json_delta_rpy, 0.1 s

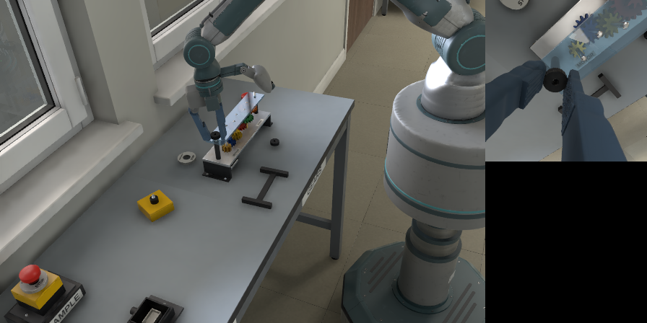R 467 409 132, -5 -7 -100, -63 -77 8, 25. Base. Camera -342 1108 858, 57 -55 -61, -73 -68 -8

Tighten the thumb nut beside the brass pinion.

{"arm": {"position": {"x": -1.3, "y": 2.4, "z": 0.0}, "rotation": {"roll": 0.2, "pitch": -0.1, "yaw": -12.1}, "grip": 0.00}}
